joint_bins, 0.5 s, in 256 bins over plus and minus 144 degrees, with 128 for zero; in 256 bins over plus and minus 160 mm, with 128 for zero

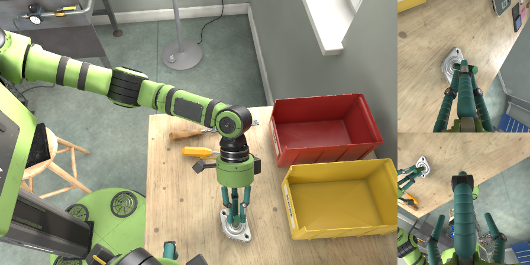R joints 98 52 -71 99 100 -114 51, 456 -256 265, 0 0 -100, 0 -100 0, 102. L joints 59 1 -43 52 75 -76 29, 580 -98 65, -2 -70 -71, -3 -71 70, 20. Torso joints 780. Camera 513 -251 743, -1 49 -87, 100 -6 -5

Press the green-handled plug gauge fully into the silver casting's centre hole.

128 128 128 128 128 128 128 255 128 128 128 129 128 128 128 132 128
